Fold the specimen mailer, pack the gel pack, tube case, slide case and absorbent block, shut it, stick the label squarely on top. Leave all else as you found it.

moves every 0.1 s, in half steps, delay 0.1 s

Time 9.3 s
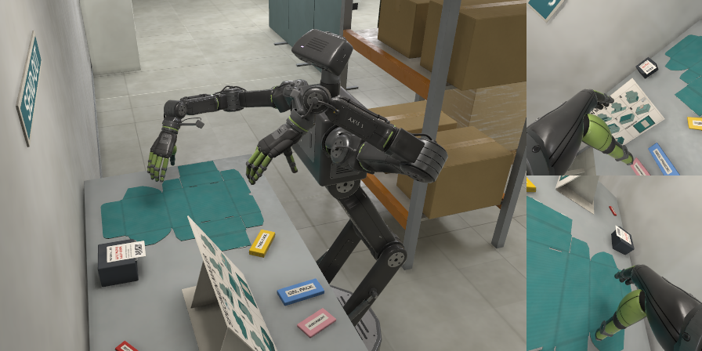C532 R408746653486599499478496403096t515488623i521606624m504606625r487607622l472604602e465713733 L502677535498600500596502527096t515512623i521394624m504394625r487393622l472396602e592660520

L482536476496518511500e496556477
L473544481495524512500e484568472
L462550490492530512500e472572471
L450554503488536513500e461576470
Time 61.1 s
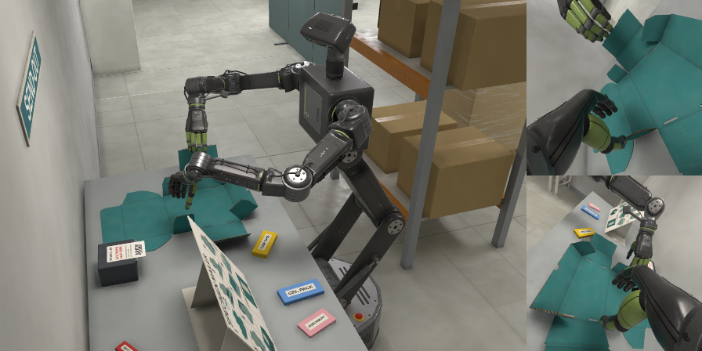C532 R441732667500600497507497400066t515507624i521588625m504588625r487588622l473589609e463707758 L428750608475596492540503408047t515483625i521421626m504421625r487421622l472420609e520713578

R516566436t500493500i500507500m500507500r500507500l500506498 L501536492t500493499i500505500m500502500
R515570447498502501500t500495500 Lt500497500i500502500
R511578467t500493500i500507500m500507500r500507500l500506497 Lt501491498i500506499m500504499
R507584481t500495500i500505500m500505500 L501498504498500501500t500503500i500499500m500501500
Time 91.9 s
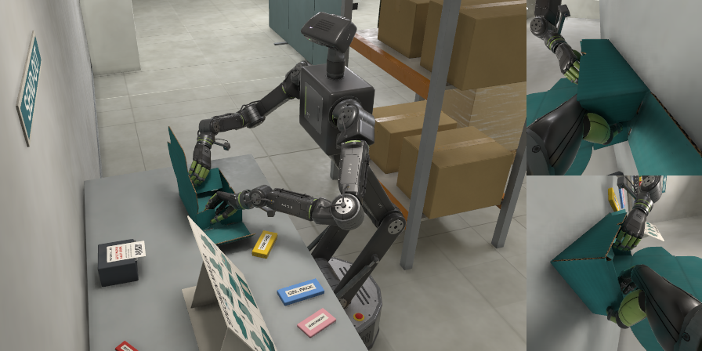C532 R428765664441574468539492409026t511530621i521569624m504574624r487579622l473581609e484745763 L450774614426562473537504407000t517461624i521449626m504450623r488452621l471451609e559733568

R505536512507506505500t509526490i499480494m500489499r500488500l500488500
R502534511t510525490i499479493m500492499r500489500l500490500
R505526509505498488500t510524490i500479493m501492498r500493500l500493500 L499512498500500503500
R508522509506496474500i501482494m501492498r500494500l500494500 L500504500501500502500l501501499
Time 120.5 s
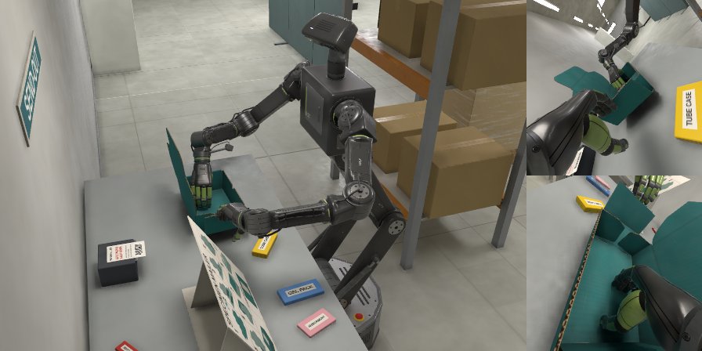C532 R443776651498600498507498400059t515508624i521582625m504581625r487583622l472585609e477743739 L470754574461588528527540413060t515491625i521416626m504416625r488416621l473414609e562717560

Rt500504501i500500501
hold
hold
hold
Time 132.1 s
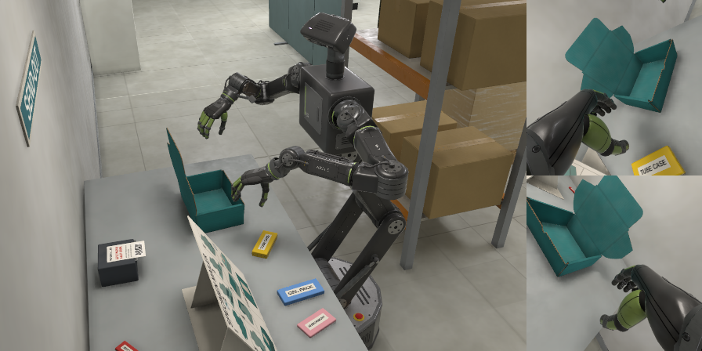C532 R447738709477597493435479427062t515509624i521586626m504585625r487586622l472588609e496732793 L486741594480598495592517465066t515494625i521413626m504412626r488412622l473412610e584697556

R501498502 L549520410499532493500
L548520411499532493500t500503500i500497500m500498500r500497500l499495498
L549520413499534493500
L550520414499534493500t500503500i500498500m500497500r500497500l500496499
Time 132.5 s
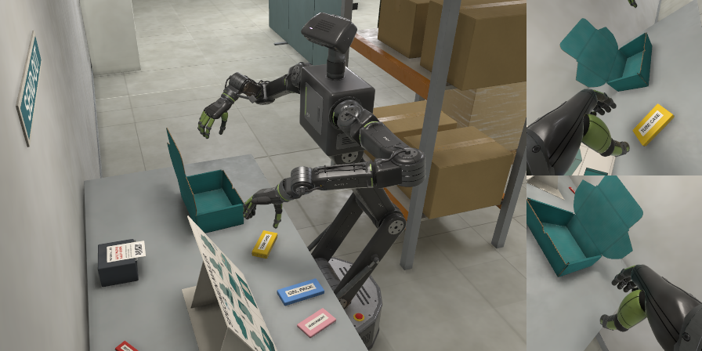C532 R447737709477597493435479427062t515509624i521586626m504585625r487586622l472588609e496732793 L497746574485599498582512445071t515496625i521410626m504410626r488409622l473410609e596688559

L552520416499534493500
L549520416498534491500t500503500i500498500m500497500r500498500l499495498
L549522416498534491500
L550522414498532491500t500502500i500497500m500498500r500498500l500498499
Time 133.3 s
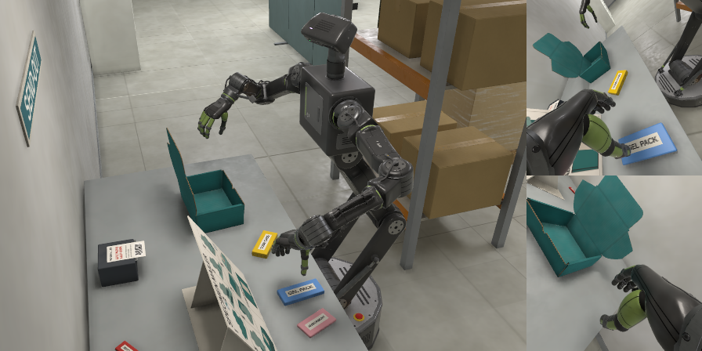C532 R447737709477597493435479427062t515509624i521586626m504585625r487586622l472588609e496732793 L519755536496600502547504412082t515502625i521405626m504405626r487404622l472404606e588695557

L523510462498516494500
L507502489
hold
hold
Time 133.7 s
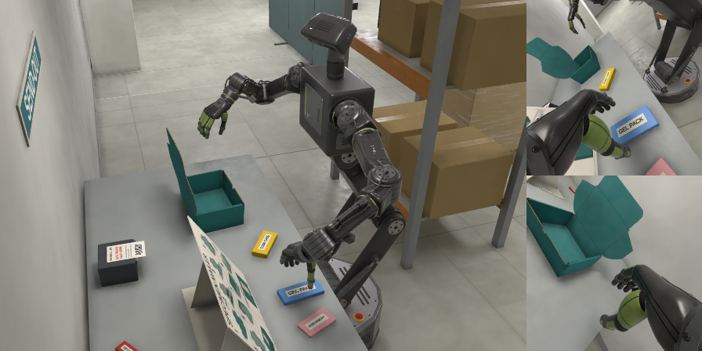C532 R447737709477597493435479427062t515509624i521586626m504585625r487586622l472588609e496732793 L524757529499600503538503408083t515502625i521404626m504405626r487404622l472403606e580701556

hold
L501498502
hold
L500498503
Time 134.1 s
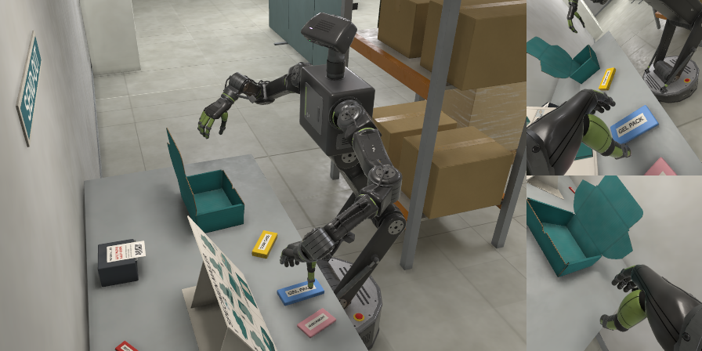C532 R447737709477597493435479427062t515509624i521586626m504585625r487586622l472588609e496732793 L524757529499600502538502408083t515502625i521404626m504405626r487404622l472403606e580701556

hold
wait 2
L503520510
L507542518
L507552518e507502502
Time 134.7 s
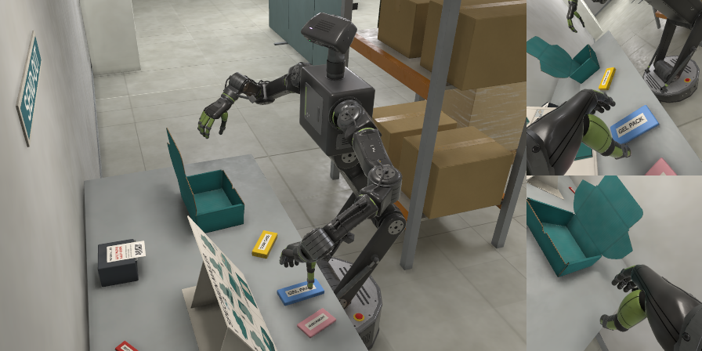C532 R447737709477597493435479427062t515509624i521586626m504585625r487586622l472588609e496732793 L523759530499600502538502408083t515502625i521404626m504405626r487404622l472403606e581701556

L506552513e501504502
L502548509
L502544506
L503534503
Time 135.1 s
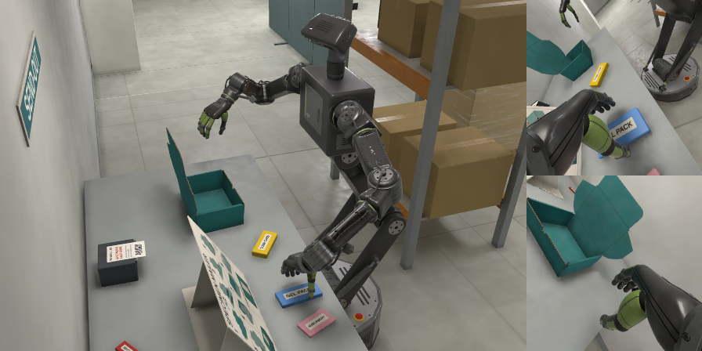C532 R447737709477597493435479427062t515509624i521586626m504585625r487586622l472588609e496733793 L524771532499600502538502408083t515502625i521404626m504405626r487404622l472403606e581703556

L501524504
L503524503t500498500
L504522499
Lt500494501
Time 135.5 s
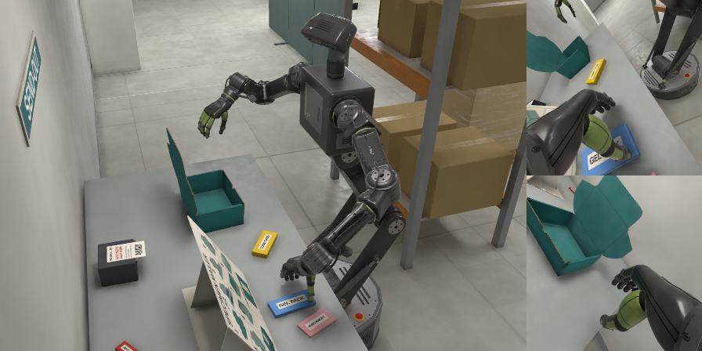C532 R447737710477597492435479427062t515509624i521586626m504585625r487586622l472588609e496733793 L524774533500600499539499408087t515506624i521404626m504405626r487404622l472404606e580704557

hold
L503514497t500493502
L502482499
L496448501t500493501
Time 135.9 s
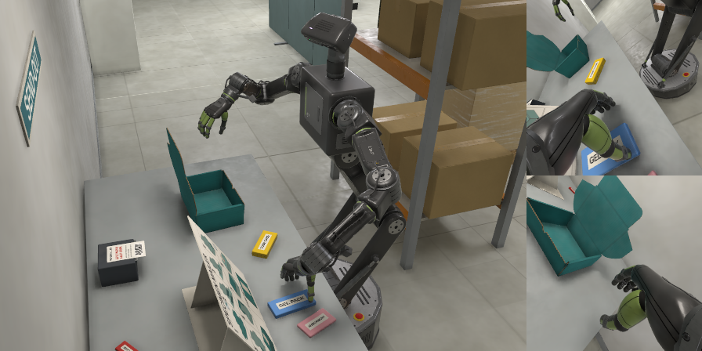C532 R447737710477597492435479427062t515509624i521586626m504585625r487586622l472588609e496733793 L524774532500600498539498408086t515505624i521404626m504405626r487404622l472404606e580703556

L475426508505498503500t500498500
L457428518t500502500
L448442526503496500500t500503500
L450458525500496500500
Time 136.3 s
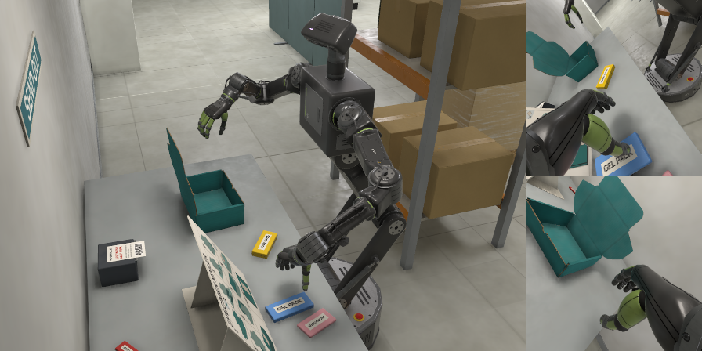C532 R447737708477597493435479427062t515509624i521586626m504585625r487586622l472588609e496733793 L519762533499600501539502408080t515500625i521404626m504405626r487404622l472404606e580701556

L469478513
L491492505
hold
hold
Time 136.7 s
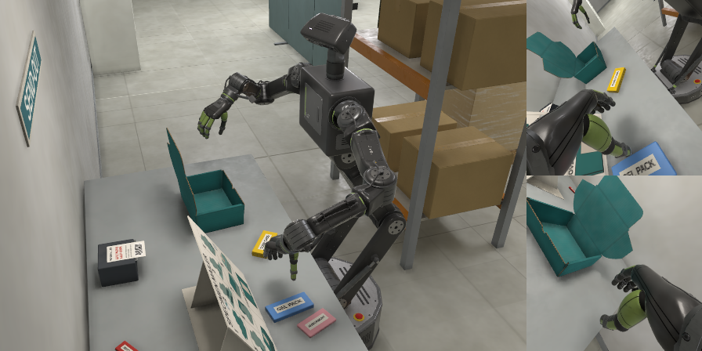C532 R447737709477597493435479427062t515509624i521586626m504585625r487586622l472588609e496733793 L512757537499600501541502409082t515501625i521404626m504405626r487404622l472404606e577702556

hold
hold
hold
L500496503
hold
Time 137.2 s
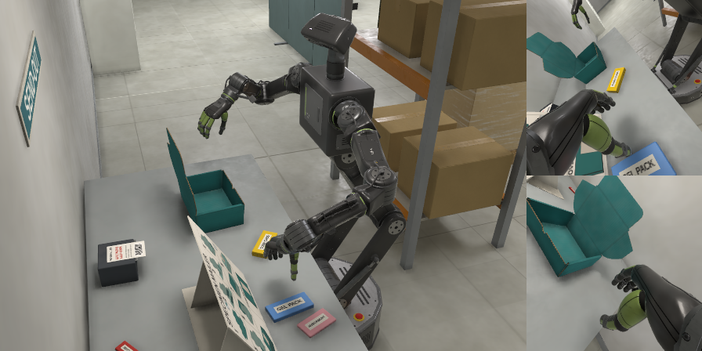C532 R447737709477597493435479427062t515509624i521586626m504585625r487586622l472588609e496733793 L512757537499600502541502409082t515501625i521404626m504405626r487404622l472404606e577702556

hold
hold
B500504500
B500515500
L503500500 B500528500
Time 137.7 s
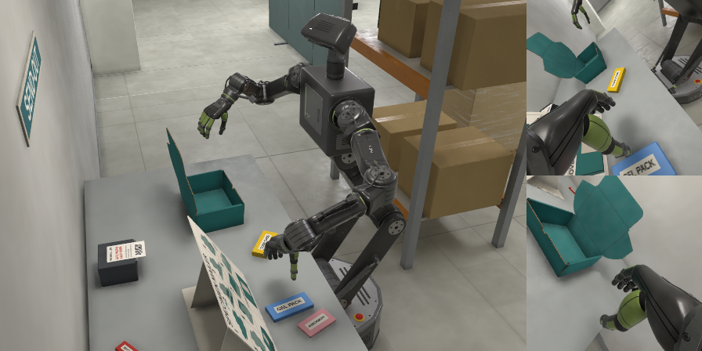C532 R447738708477597492435479427062t515509624i521586626m504585625r487586622l472588609e496733792 L512756536499600501541501409082t515501625i521404626m504405626r487404622l472404606e577702555

B501537500
B501537500
B500528500
L499494508500500500500 B500514499
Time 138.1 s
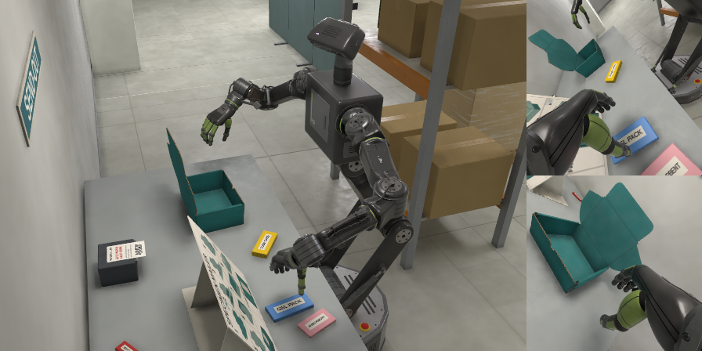C532 R452737692477597493435480427062t515509624i521586626m504586625r487586622l472588609e500733779 L517758520499600502541502409082t515501625i521404626m504405626r487404622l472404606e581702542

hold
hold
hold
hold
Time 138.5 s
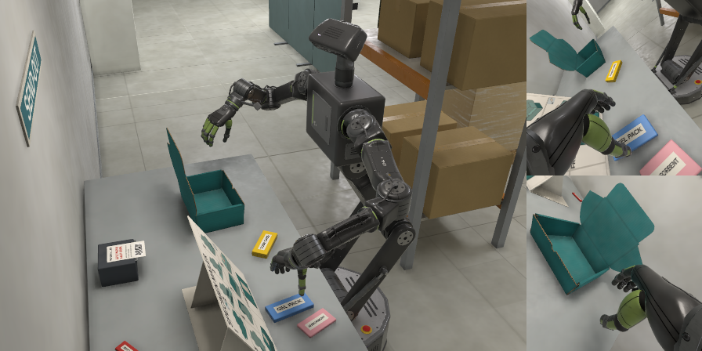C532 R452738694477597493435479427062t515509624i521586626m504586625r487586622l472588609e503732777 L516756521499600501541501409082t515501625i521404626m504405626r487404622l472404606e583701539

hold
L503502495
hold
hold
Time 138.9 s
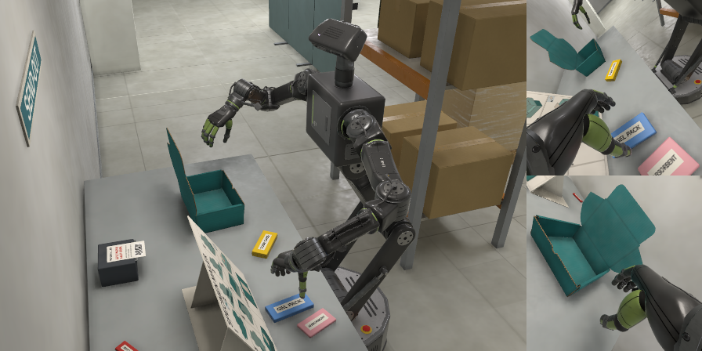C532 R452737691477597493435479427062t515509624i521586626m504586625r487586622l472588609e502733776 L517757519499600502541502409082t515501625i521404626m504405626r487404622l472404606e582702539

hold
L495520497500496500500
L491544489500492500500
R502498499 L489556491500492500500
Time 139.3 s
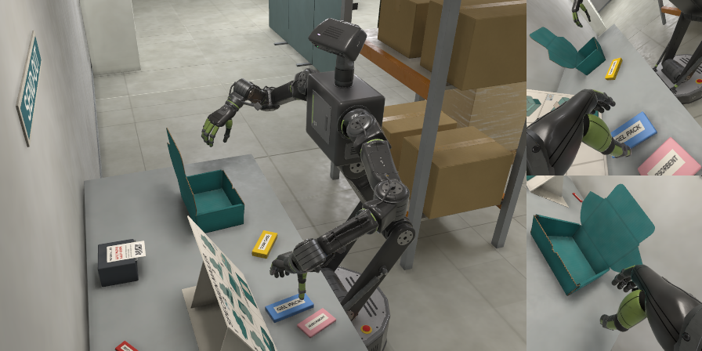C532 R452737692477597493435479427062t515509624i521586626m504586625r487586622l472588609e502732776 L516760519499600502543502410082t515501625i521404626m504405626r487404622l472404606e581702539

L492554494498494501500
L497548497
L501542502
L501534502
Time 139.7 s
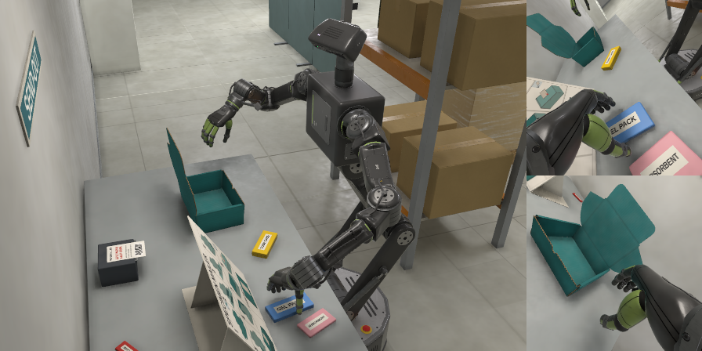C532 R452737692477597493435479427062t515509624i521586626m504586625r487586622l472588609e502733776 L514772517499600502546502411082t515501625i521404626m504405626r487404622l472404606e578707540

L501524502
L500510503
hold
L503498503
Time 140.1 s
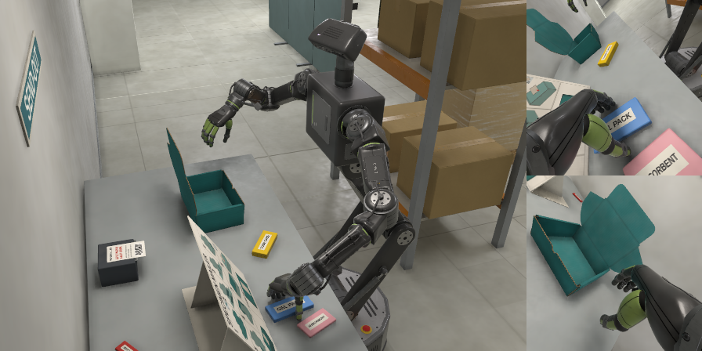C532 R452737692477597493435479427062t515509624i521586626m504586625r487586622l472588609e502733776 L514777517499600502546502411082t515501625i521404626m504405626r487404622l472404606e576710540

hold
Lt500498500i500504500m500504500r500504500l500504502
hold
Li500504500m500504500
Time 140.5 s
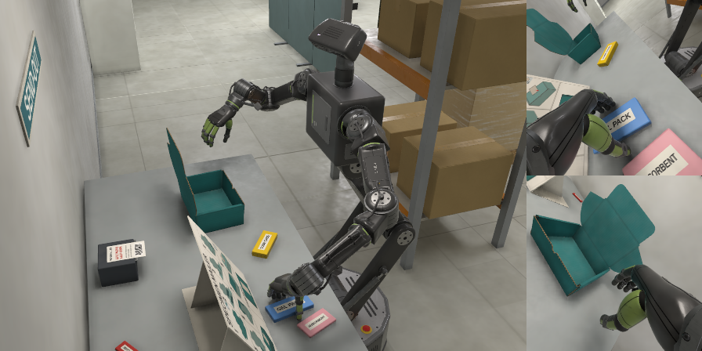C532 R452737692477597493435479427062t515509624i521586626m504586625r487586622l472588609e502733776 L515777517499600501546502411079t515501625i521406626m504407626r487406622l473406607e576710540

Lt500498500i500504500m500505500r500504500l500504501
Li500504500m500505500r500504500l500503501
Li500504500m500505500r500504500l500507501
Lt500504500i500504500m500505500r500504500l500507501
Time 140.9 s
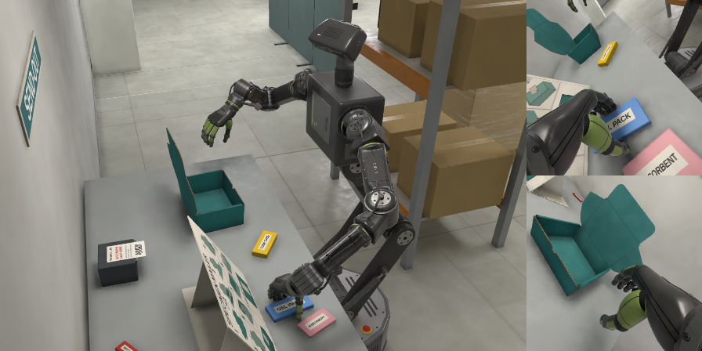C532 R452737692477597493435479427062t515509624i521586626m504586625r487586622l472588609e502733776 L515777517499600501546502411072t515498625i521411626m504412626r488410622l473410609e576710540

Li500504500m500505500r500504500
Li500504500m500505500r500504500l500504500
Lt500503500i500504500m500505500r500504500l500503500
Li500504500m500506500r500505500l500503500
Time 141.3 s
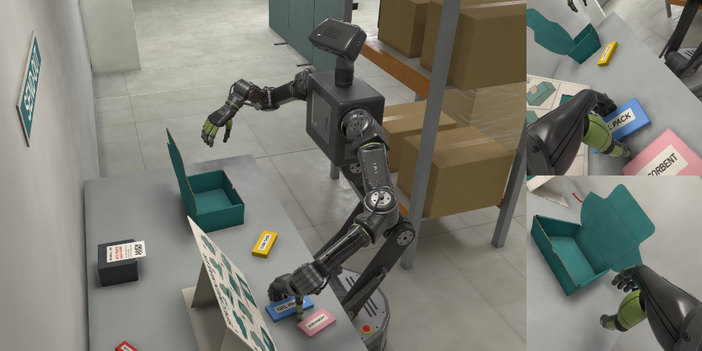C532 R452737692477597493435479427062t515509624i521586626m504586625r487586622l472588609e502733776 L515777517499600501546502411071t515503625i521416626m504418626r488415622l473418610e576710540

Lt500503500i500505500m500506500r500505500l500503500
Lt500503500i500505500m500506500r500505500l500503500
Li500505500m500506500r500505500l500503500
Li500505500m500506500r500505500l500503500
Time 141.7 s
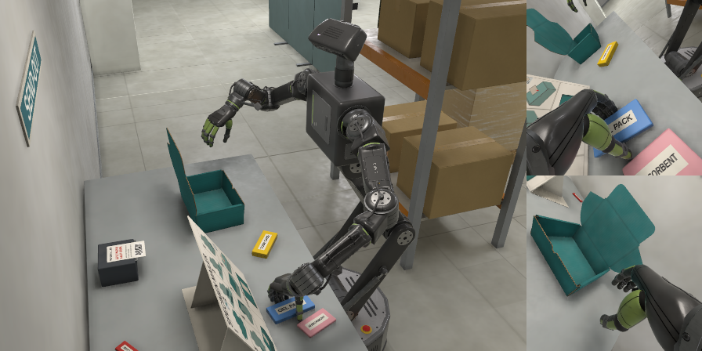C532 R452737692477597493435479427062t515509624i521586626m504586625r487586622l472588609e502733776 L515777517499600501546502411068t515506625i521422626m504425626r488421622l473422610e576710540

Lt500501500i500506500m500506500r500505500l500503500
Li500506500m500506500r500506500l500503500
Li500506500m500506499r500506500l500503500
Li500506500m500507499r500506500l500504500
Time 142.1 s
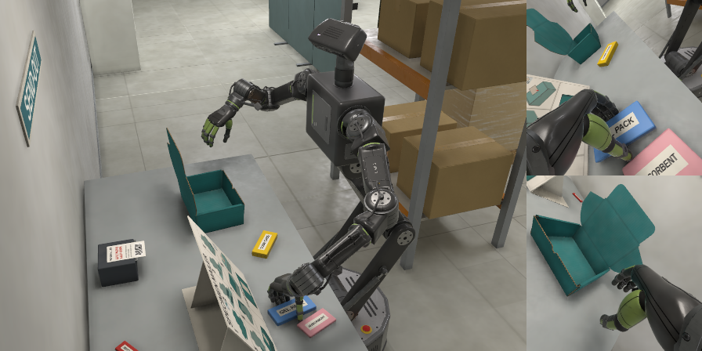C532 R452737692477597493435479427062t515509624i521586626m504586625r487586622l472588609e502733776 L515777517499600501546502411062t515508624i521429626m504432626r488428622l473425610e576710540

Lt500501500i500506500m500506500r500506500
Li500506500m500501500r500506500l499504500
Li500506500r500506500l499504500
L500490503500498500500i500506499r500506500l500505500
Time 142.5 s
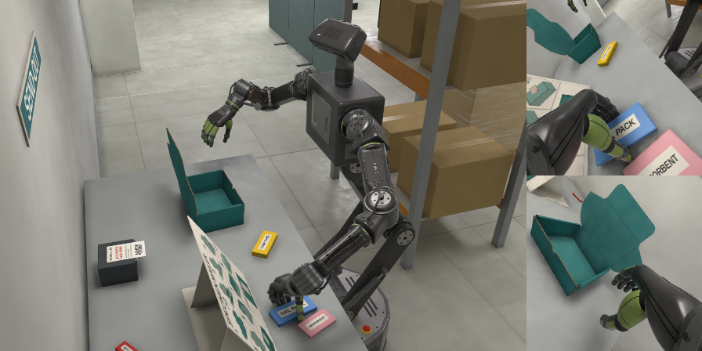C532 R452737692477597493435479427062t515509624i521586626m504586625r487586622l472588609e502733776 L515777517499600501546502411058t515509624i521436626m504436626r488435622l472430610e576710540

L497452508500496500500t500495501i500503499m500503499r500506500l500510500
L489416520500494500500t500488503i500504498m500504499
L472420548500484500500t500483503i500506498m500506498r500503499
L456444575500474500500t500485502i500506498l500503500
